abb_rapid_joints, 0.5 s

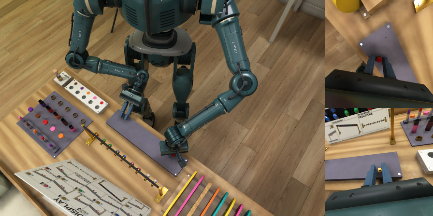R joints 24 25 -98 102 -35 -102 -66, 329 -117 18, 82 -30 -48, -35 -94 -1, 17. L joints 61 27 -94 76 68 -68 -110, 478 141 12, 0 0 -100, 28 -96 0, 23. Torso joints 479. Base. Camera 808 174 1037, -47 -10 -88, -16 99 -3
T_ROB_R: MoveAbsJ [23.5,24.5,-98.2,102.1,-35.0,-102.0,-65.6], vmax, fine, tool0;
T_ROB_R: g_MoveTo 17.1;
T_ROB_L: MoveAbsJ [61.3,27.1,-93.9,75.6,68.1,-67.7,-110.1], vmax, fine, tool0;
T_ROB_L: g_MoveTo 23.0;
Set_torso [479.2];
Set_base [0.0,0.0,0.0];

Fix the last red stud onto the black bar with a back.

T_ROB_R: MoveAbsJ [23.6,24.6,-98.2,102.3,-35.1,-102.1,-65.7], vmax, fine, tool0;
T_ROB_R: g_MoveTo 3.4;
T_ROB_L: MoveAbsJ [61.4,27.3,-93.8,75.9,68.2,-67.9,-110.0], vmax, fine, tool0;
T_ROB_L: g_MoveTo 0.0;
Set_base [-0.1,-0.1,0.0];
